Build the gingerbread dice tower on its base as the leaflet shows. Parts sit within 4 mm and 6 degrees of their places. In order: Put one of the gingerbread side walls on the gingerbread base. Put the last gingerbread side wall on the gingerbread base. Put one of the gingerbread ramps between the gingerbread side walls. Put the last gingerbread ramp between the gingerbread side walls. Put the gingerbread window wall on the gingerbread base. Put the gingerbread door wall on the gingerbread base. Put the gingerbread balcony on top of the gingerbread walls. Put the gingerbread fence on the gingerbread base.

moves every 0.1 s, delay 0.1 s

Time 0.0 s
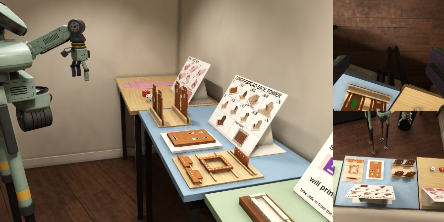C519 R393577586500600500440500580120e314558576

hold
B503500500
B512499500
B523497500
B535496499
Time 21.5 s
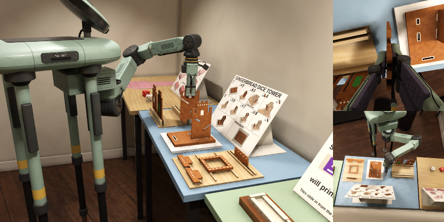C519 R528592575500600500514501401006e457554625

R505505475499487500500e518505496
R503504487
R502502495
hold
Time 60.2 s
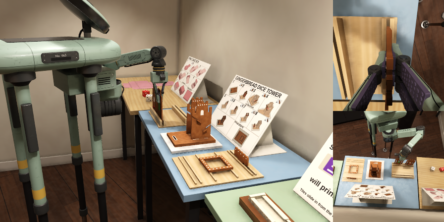C519 R489606604503600492403501474005e405570633

R508462498
R516465493
R527470488
R537474484
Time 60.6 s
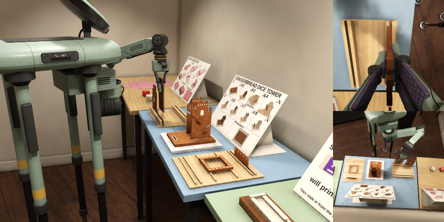C519 R494589602503600492404500474005e415560632

R541478483
R543477483
R543477484e550489494
R543478484e550492492
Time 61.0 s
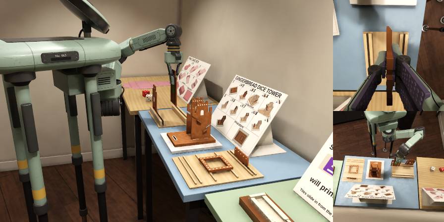C519 R512579594502600492403499474005e436551628

R543478483
R540478480e547491484
R536481475e546498485
R532486470500501499500
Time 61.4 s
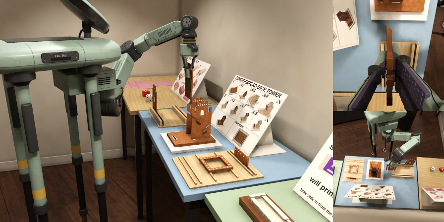C519 R530569586502600492403500474005e457548621

R525491461e536497482
R518495455e535502484
R515500453
R513502453
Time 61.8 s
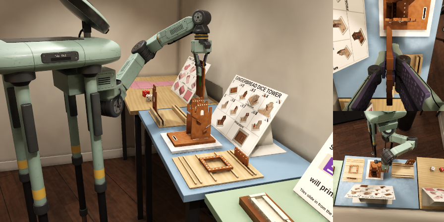C519 R540566568502600492403500475005e472547613

R508502461
R505501471
R504501482
R504501490e508502495
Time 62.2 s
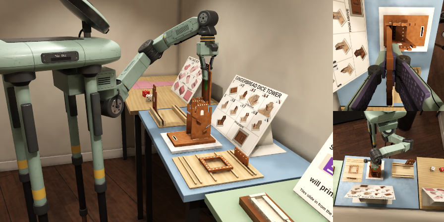C519 R544566552502600492403500475005e478545606

R502500495500500500500e506503498
Re502501499
R500500500
hold
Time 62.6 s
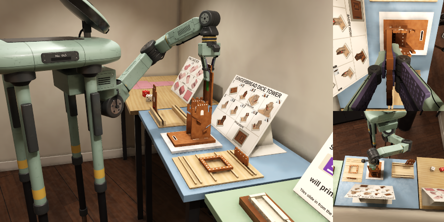C519 R544567550502600492403500475005e480546605

hold
R500501499500500501500
R501502498500501501500e508507500
R501503499500501501500e510510501
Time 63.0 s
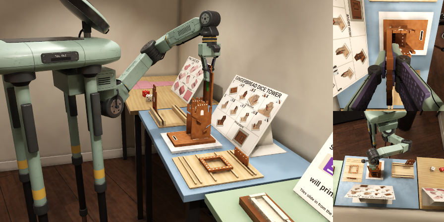C519 R545567550501600492403499475005e481547605

R501503500e508509502
R500504500
R500505499
R501505500
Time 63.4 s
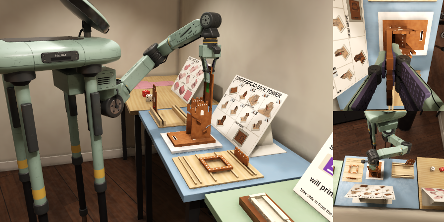C519 R545569550501600492403499476005e483550606

R502505500
hold
hold
hold
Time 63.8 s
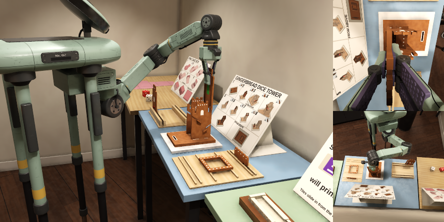C519 R545570550501600492403499475005e484550607

R500506500
R500515500
R499526500
R498533500
